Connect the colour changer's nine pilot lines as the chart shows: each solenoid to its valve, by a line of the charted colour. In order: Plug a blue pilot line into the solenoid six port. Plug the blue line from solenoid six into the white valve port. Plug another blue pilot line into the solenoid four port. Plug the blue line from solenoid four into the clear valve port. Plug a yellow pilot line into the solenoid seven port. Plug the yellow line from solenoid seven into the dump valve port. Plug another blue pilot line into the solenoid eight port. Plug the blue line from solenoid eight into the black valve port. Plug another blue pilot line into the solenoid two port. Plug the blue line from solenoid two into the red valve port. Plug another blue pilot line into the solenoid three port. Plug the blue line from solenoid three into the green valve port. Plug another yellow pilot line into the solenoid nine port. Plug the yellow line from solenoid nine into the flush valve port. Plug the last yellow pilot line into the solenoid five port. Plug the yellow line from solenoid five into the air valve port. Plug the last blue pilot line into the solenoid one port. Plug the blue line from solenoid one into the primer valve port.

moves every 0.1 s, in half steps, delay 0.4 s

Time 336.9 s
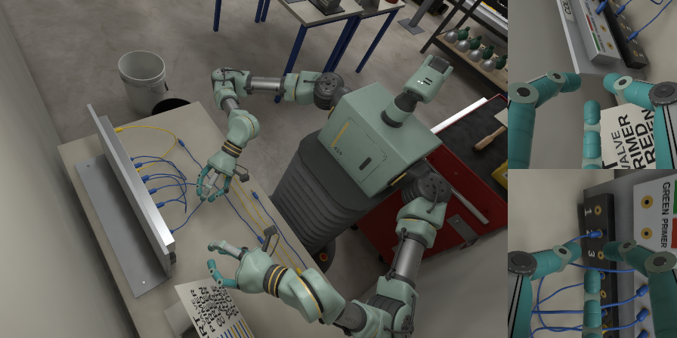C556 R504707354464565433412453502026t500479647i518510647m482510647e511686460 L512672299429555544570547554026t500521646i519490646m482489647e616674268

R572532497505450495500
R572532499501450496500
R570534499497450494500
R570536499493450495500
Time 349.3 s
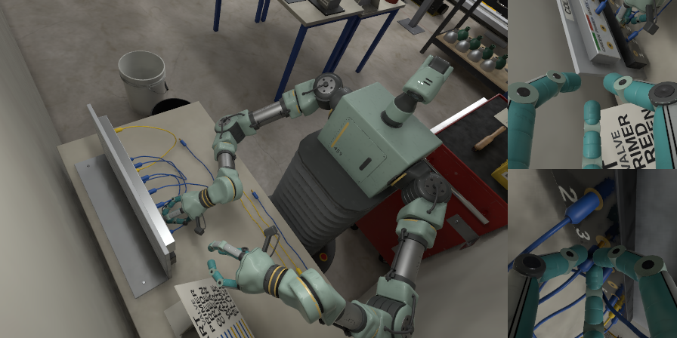C556 R475733345425564482434433535009t500486647i508505645m489509646e521709425 L512672299429555544570547554026t500521646i519490646m482489647e616674268

Rt500505498i499499499m505495498
Ri498499499
Rt500504498i499500499m504496498
Rt500499499i505503501m499499499
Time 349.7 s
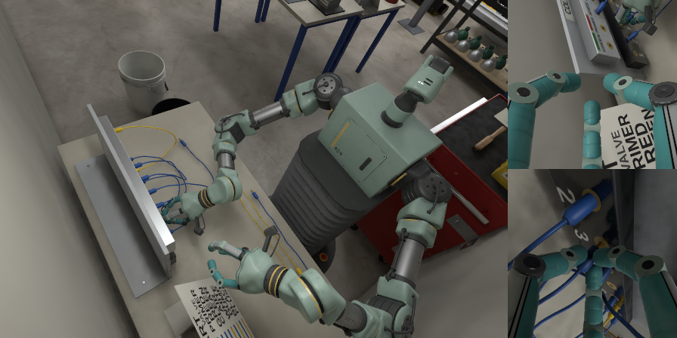C556 R474733345425564482434433535009t500486647i508505645m489508646e521709425 L512672299429555544570547554026t500521646i519490646m482489647e616674268

Rt500493499i511506502m493502500
R500498500t500492500i512507503m491503501
Rt500492500i509505502m491504501
Rt500496501m495503501
Rt500499500m498501500
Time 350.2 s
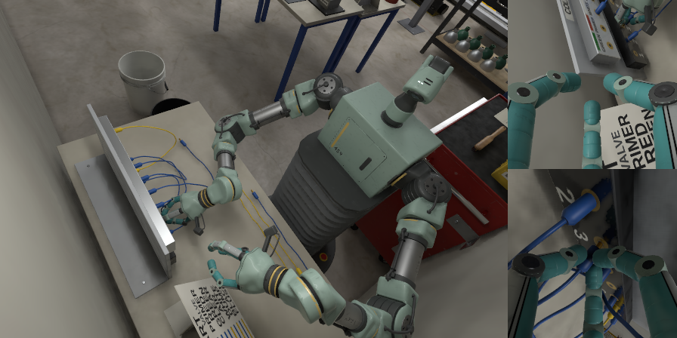C556 R474733345425564482434433535011t500484647i509506644m489508646e521709425 L512672299429555544570547554026t500521646i519490646m482489647e616674268

hold
R505500505497498504500
R509504509490492515500
R512510515483488526500e501512554
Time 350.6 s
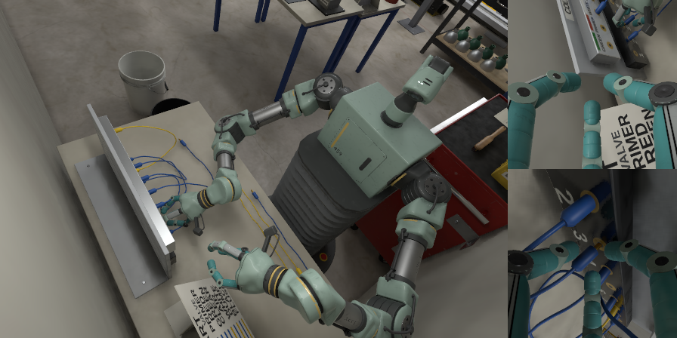C556 R474733345425564482434433535030t500476647i519511647m480512647e520709424 L512672299429555544570547554026t500521646i519490646m482489647e616674268

R516512518480484533500
R519514520476482533500
R518514518476480533500
R516512514479484527500
R511506509486488518500
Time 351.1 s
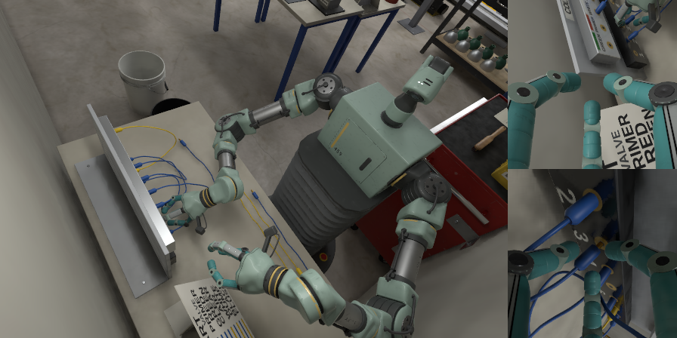C556 R474734345422559478437431536030t500477646i520512647m480511647e521710428 L512672299429555544570547555026t500521646i519490646m482489647e616674268

R507502505
hold
hold
hold
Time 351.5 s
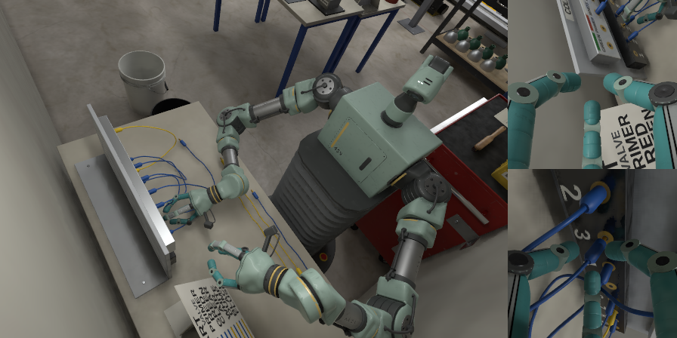C556 R477736348416541464447425539030t500477646i520512647m480511647e522713439 L512672299429555544570547554026t500521646i519490646m482489647e616674268

Rt500504500i496498500m504498500
Rt500505500i496497500
Ri496497500m504498500
Rt500505500i495497500m504497500
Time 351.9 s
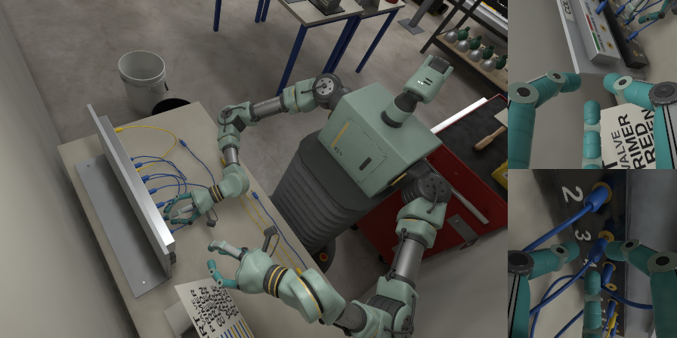C556 R477736348416536460449424540030t500477646i520512647m480511647e523713442 L512672299429555544570547554026t500521646i519490646m482489647e616674268

Rt500505500i495497500m504497500
R502496502t500505500i495497500m504497500
R502494502t500505500i495497500m505498500
R502492502t500505500i495497500m505498500
R500490500t500505500i494497499m505498500
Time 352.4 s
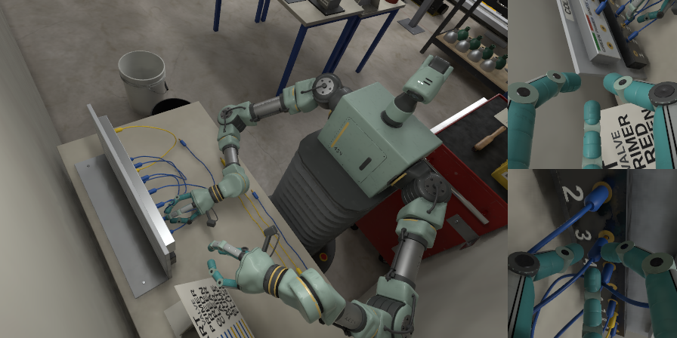C556 R477736348416536460449424540020t500482646i516509647m484509647e523713442 L512672299429555544570547554026t500521646i519490646m482489647e616674268

R498490500t500505500i499499499m505497500
R496490499t500501500i497499499m501499500
R494492497t500506496i491495495m508495495
R491494493t500507496i489494495m509495495
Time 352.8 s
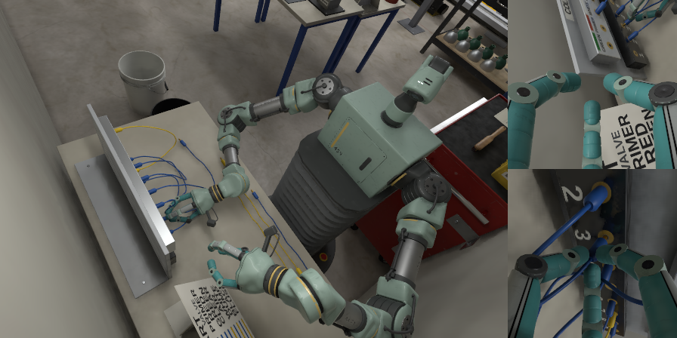C556 R477736348416536460449424540008t500488647i511506647m489506647e523713442 L512672299429555544570547554026t500521646i519490646m482489647e616674268

R489494489m509495495
R485494490
R485496490e492488485
R481496490e490488485
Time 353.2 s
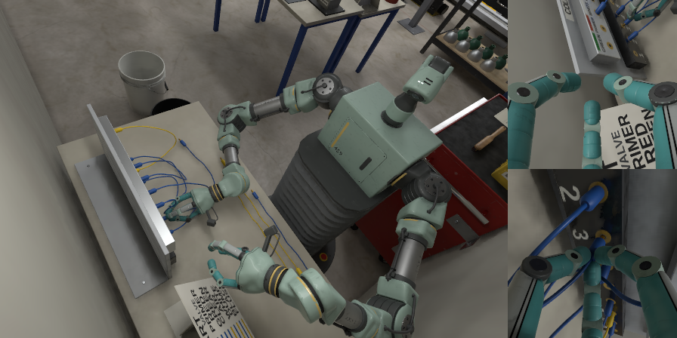C556 R477735348416537460448424540005t500489647i509505647m491505647e522713442 L512672299429555544570547554026t500521646i519490646m482489647e616674268

R480496488e490488485
Re494492487
hold
R494498499
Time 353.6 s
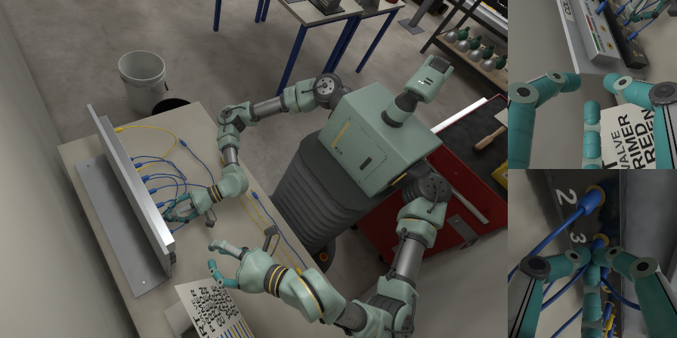C556 R476735347416537460448424540003t500489647i507504647m491504647e522712440 L512672299429555544570547554026t500521646i519490646m482489647e615674268

R498498502
R500498504
R503498506
hold
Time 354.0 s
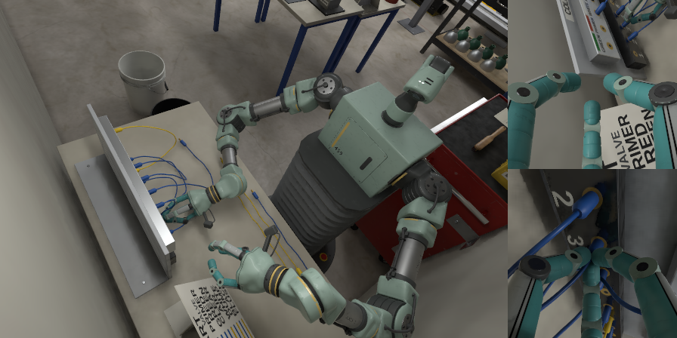C556 R475735346416537461448424540003t500490647i507504646m490504647e521711440 L512672299429555544570547554026t500521646i519490646m482489647e615674268

hold
hold
Ri493495496
R502496504t500503498i497498497m504498497
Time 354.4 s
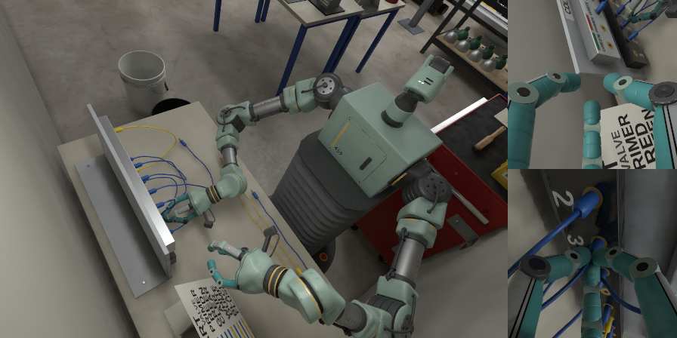C556 R475735346416537460448424540003t500490647i507504647m491504647e521712440 L512673299429555544570547555026t500521646i519490646m482489647e615674268

R517492508t500495499i505503499m497503499
R540482515t500490500i511506500m491506500
R569466522t500490500i512507501m490506500e513518506
R592446525e518524502
R605428519e521528487
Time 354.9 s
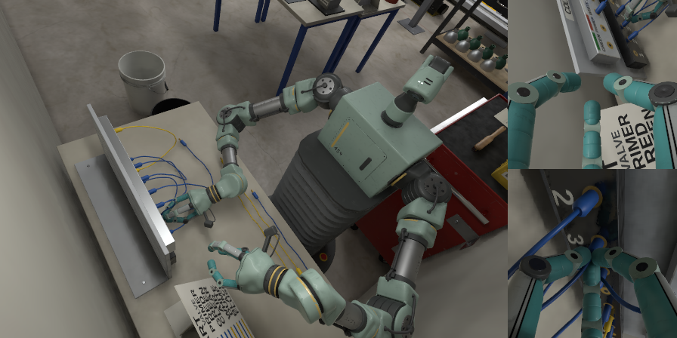C556 R475735347416536460449424540003t500489647i506504646m491504647e522712440 L512672299429555544570547555026t500521646i519490646m482489647e616674268

R608412511504496501500m499501500e523528471
R593408505512486501500e506510471
R575408503520474502500e487486479
R557416503524464501500e469462496
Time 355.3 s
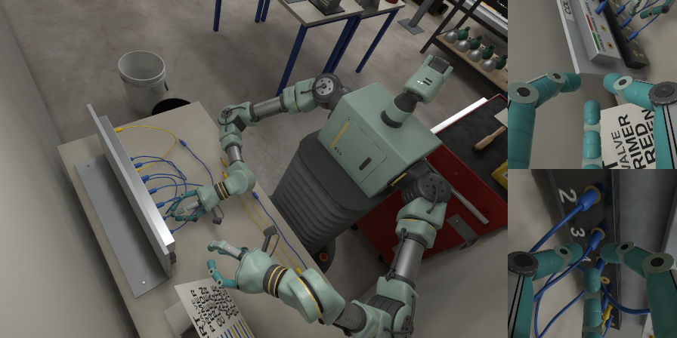C556 R486730350416537460448424540025t500479647i517510646m482510646e524715442 L512672299429555544570547554026t500521646i519490646m482489647e616674268

R545422503526458501500e457444507
R535422504524454497500
R527420507522452495500
R518410516514454486500
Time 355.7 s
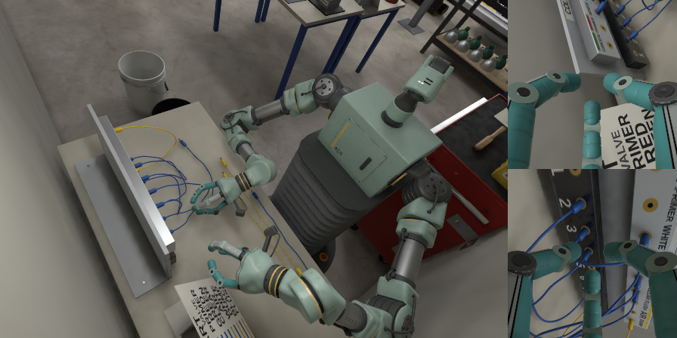C556 R499718351418538457446422533026t500479647i518511646m482511646e525717439 L512672299429555544570547554026t500521646i519490646m482489647e616674268

R507406525509456479500
R490406535502464468500
R477412543495470460500
R465424547492480455500
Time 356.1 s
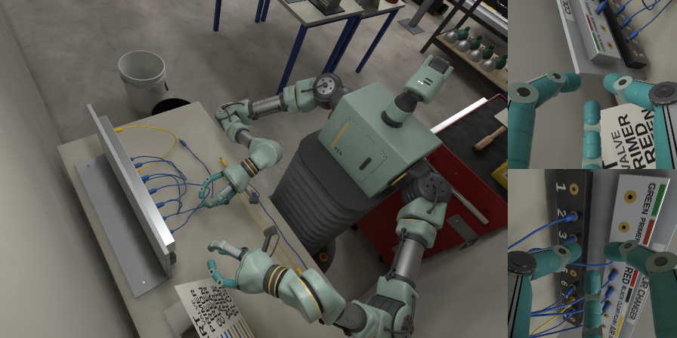C556 R506704351433547443440420506026t500479647i518511646m482511646e516703443 L512672299429555544570547554026t500521646i519490646m482489647e616674268

R458436548490488451500
R453450546492496451500
R451460544492500453500
R449470543494500465500
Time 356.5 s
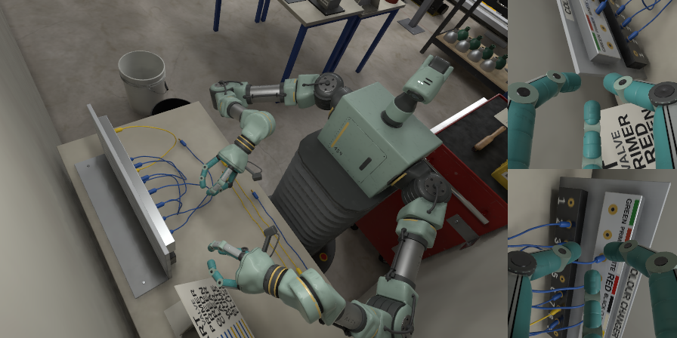C556 R505693355451556433430429492026t500479647i518511646m482511646e511690452 L512672299429555544570547554026t500521646i519490646m482489647e616674268

R453476540497500474500
R465484529
hold
hold
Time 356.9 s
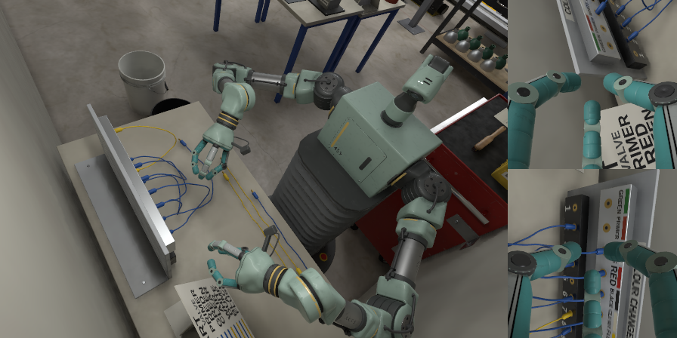C556 R498684362470564429414450492026t500479647i518511646m482511646e511681465 L512672299429555544570547554026t500521646i519490646m482489647e616674268

hold
R502498502
hold
B500498500
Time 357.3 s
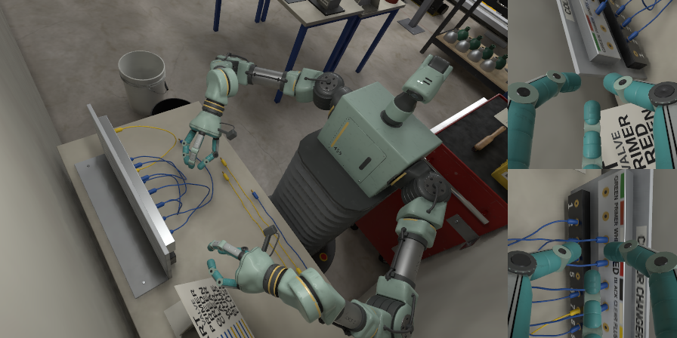C556 R492682367477565428409460492026t500479647i518511646m482511646e512678470 L512672300429555544570547554026t500521646i519490646m482489647e616674268

B500493500
B500484500
B500475500
B500467500
B500459500
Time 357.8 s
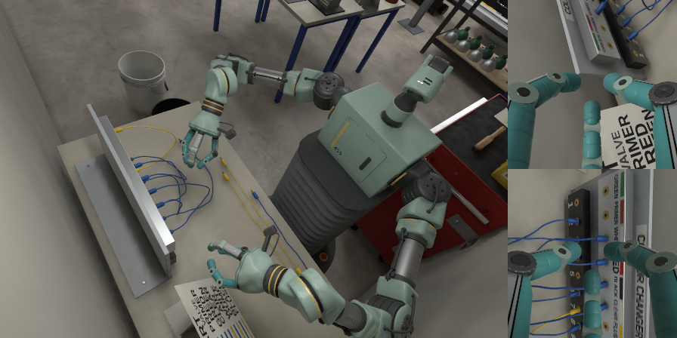C556 R492682367477566428409460492026t500479647i518511646m482511646e512678470 L512672299429555544570547554026t500521646i519490646m482489647e615674268

B500452500
B500446501
B500441501
B501436501
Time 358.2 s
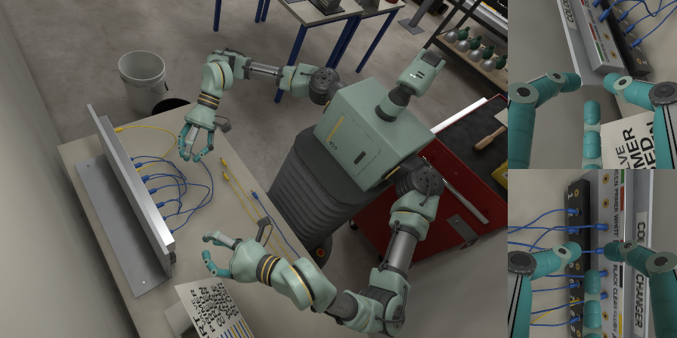C556 R487682374477566428409460492026t500479647i518511646m482511646e507678478 L507672306429555544569547555026t500521646i519490646m482489647e610674276

B501433500
B500431500
B500430500
R504496501 B500429501
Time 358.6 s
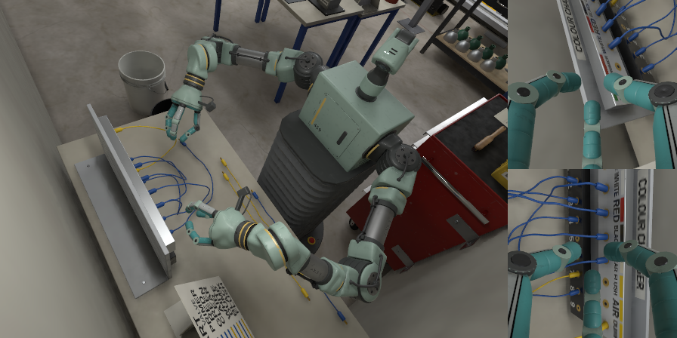C556 R475682392477566428409460492026t500479647i518511646m482511646e495678495 L495672324429555544569547555026t500521646i519490646m482489647e599674293

B500430500
B500433500
B500436500
B500440501
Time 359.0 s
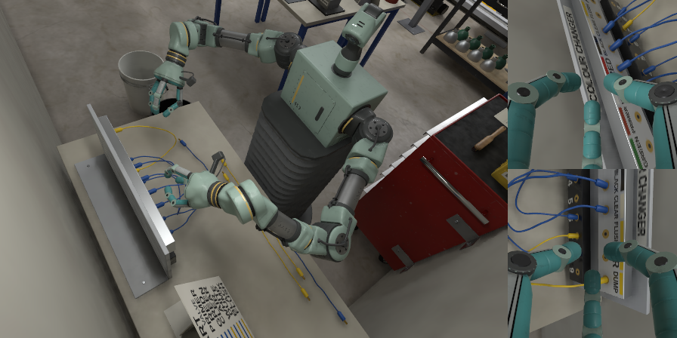C556 R459682415478566428409460492026t500479647i518511646m482511646e479678518 L479673348429555543569547555026t500521646i519490646m482489647e583674316

B500446501
B500452500
B500459500
B500467500
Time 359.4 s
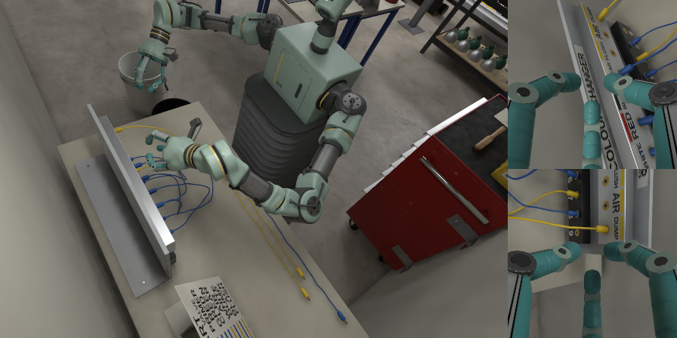C556 R443682439478565428409460492026t500479647i518511646m482511646e464678541 L463672371429555543569547555026t500521646i519490646m482489647e567674339

B500475500
B500483500
B500492500
hold
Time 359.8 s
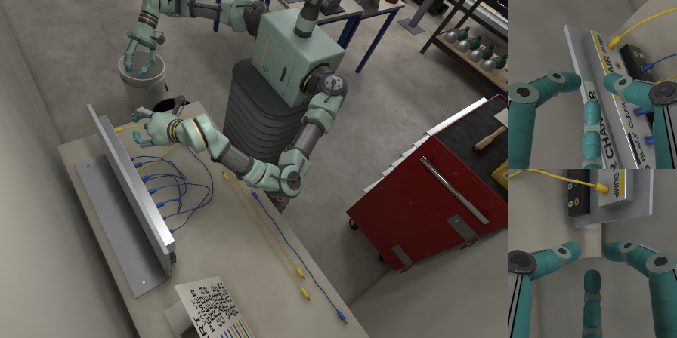C556 R431682455478565428409460492026t500479647i518511646m482511646e452678557 L452672387429555543569547555026t500521646i519490646m482489647e556674356

hold
hold
hold
hold
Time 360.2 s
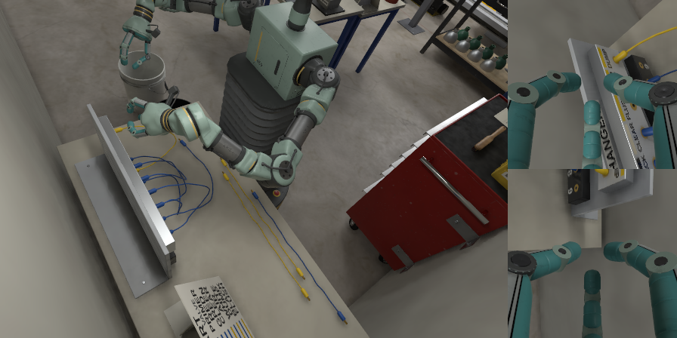C556 R427682462478565428409460492026t500479647i518511646m482511646e447678564 L448672394429555543569547555026t500521646i519490646m482489647e552674362

hold
hold
hold
L515514506
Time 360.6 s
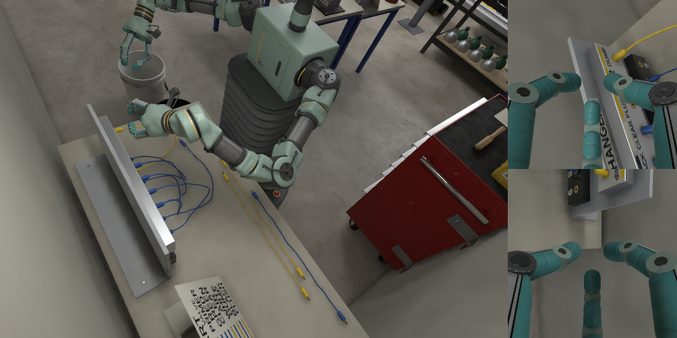C556 R428682461478566428409460492026t500479647i518511646m482511646e448678564 L448672393429555543569547555026t500521646i519490646m482489647e552674362

L526530515
L546556529500502498500
L565570540500506498500
L585580554500512496500
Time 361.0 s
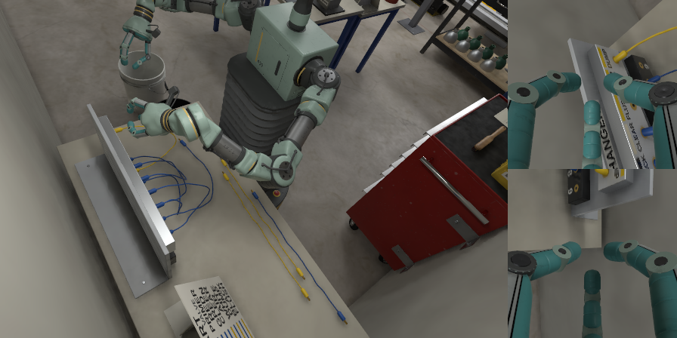C556 R427682461478565428409460492026t500479647i518511646m482511646e448678564 L448672393429555543569547555026t500521646i519490646m482489647e552674362

L599580564499516494500
L604576572499518492500
L604576574499518492500
L602578574499518492500
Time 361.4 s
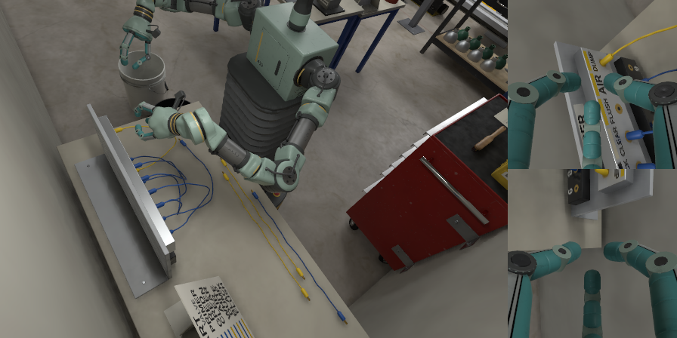C556 R427682461478566428409460492026t500479647i518511646m482511646e448678564 L453680397429556544570547554026t500521646i519490646m482489647e557679361

L598584574499518492500e557550505
L587594570499520490500e552556510
L574608561499518490500e543564519
L552624546499516492500
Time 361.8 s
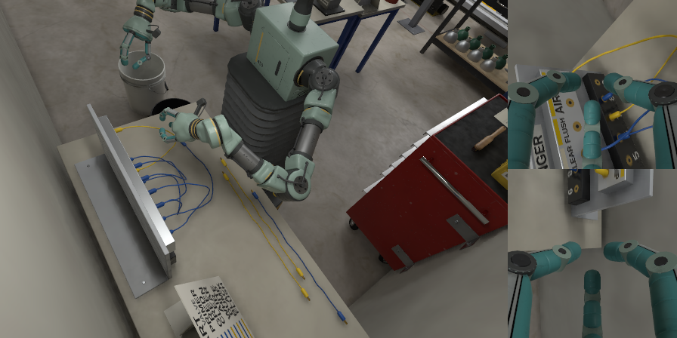C556 R428682461478566428409460492026t500479647i518511646m482511646e448678564 L469692407435558549576545548026t500521646i519490646m482489647e568686359

L532636534499514494500
L513636525
L502628518
L498606512
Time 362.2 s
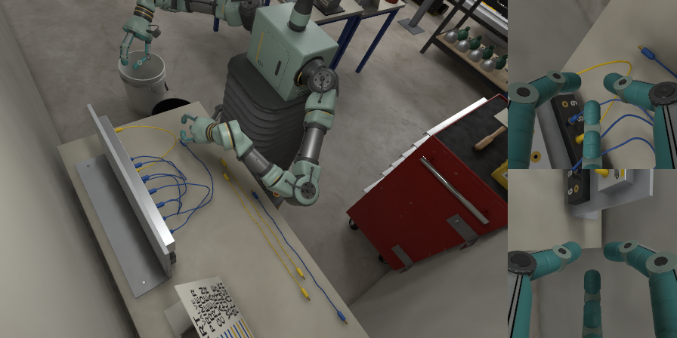C556 R428682461478566428409460492026t500479647i518511646m482511646e448678564 L483707418443561554582541540026t500521646i519490646m482489647e578695360

L497580508
L499548504
hold
L502506502
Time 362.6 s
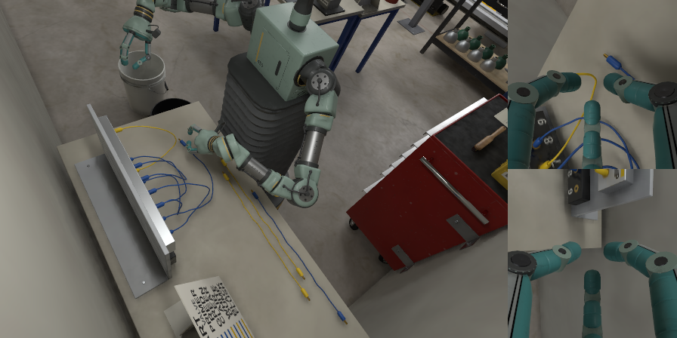C556 R427682461478566428409460492026t500479647i518511646m482511646e448678564 L487729423448563558585539535026t500521646i519490646m482489647e582706365

hold
hold
L492502513
L481506527500498500500
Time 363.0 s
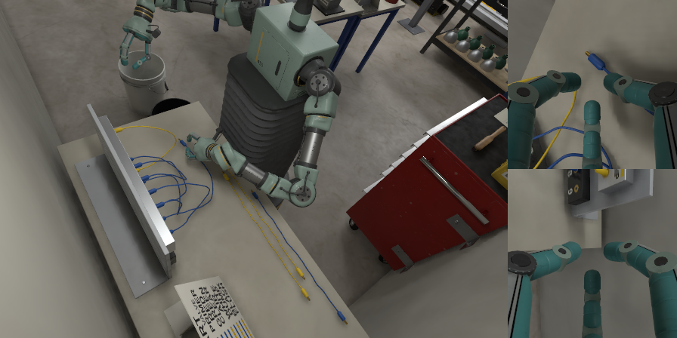C556 R427682461478566428409460492026t500479647i518511646m482511646e448678564 L486739424448563558585539534026t500521646i519490646m482489647e583712369

L469518540500496500500
L464530547500494500500
L465542545e463542543
L472546536e473542542
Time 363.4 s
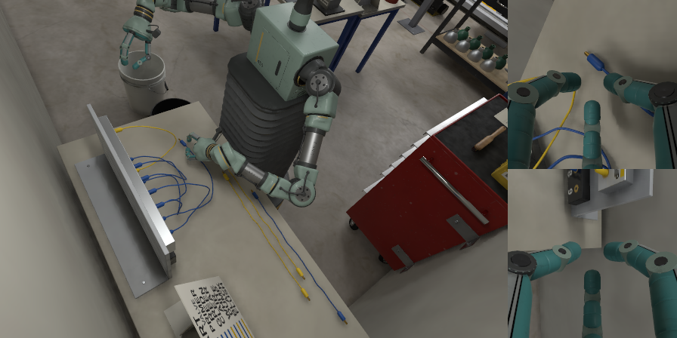C556 R428682461478566428409460492026t500479647i518511646m482511646e448678564 L486740425448563558585539534026t500521646i519490646m482489647e583712369

L483542524
L492534513
L497520506
hold
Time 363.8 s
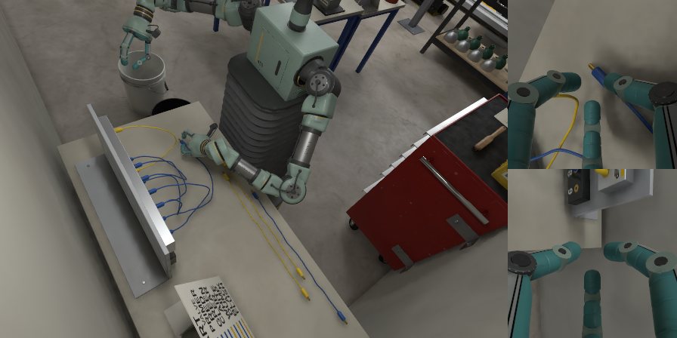C556 R427682461478566428409460492026t500479647i518511646m482511646e448678564 L480745432447563557585539536026t500521646i519490646m482489647e577717374

hold
hold
Lt500502501
hold
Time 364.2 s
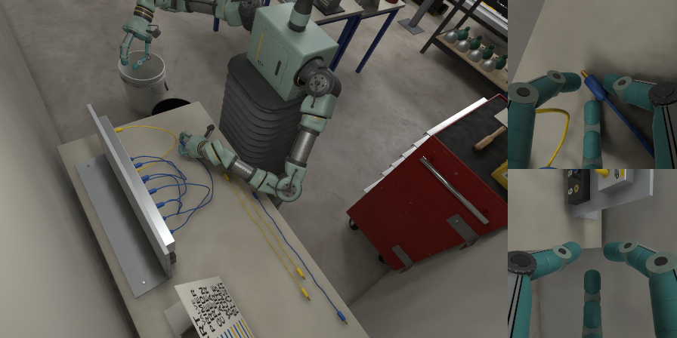C556 R428682461478566428409460492026t500479647i518511646m482511646e448678564 L478750434446563556584539537026t500520646i519490646m482489647e576721378

L500504500t500497501i496502500m504503500
L498506502
L498508502t500497501
Lt500497501i496502500m504503500
Lt500502501i496502500m499501500
Lt500502501i498501500m500501500
